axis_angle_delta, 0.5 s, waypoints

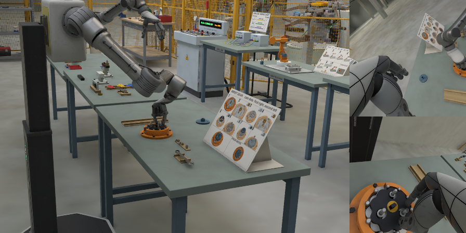R 494 -125 61, 0 -7 -100, -49 87 -6, 14, tips 15 29 134, 16 73 135, 7 45 75, -11 43 69. L 568 211 466, 0 0 -100, -64 77 0, 104, tips 9 10 133, 25 -112 135, 6 -113 135, -11 -113 131. Base. Camera -314 -2210 743, 38 88 -28, 92 -39 2

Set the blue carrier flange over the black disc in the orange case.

right position: 0.0 0.0 3.2; gripper: 1.0; thumb: 0.0 0.1 0.0; index: 0.1 -0.3 0.1; middle: 0.0 0.0 0.3; ring: 0.0 0.0 0.2
left position: 0.0 0.0 0.0
base: 0.0 0.0 0.0
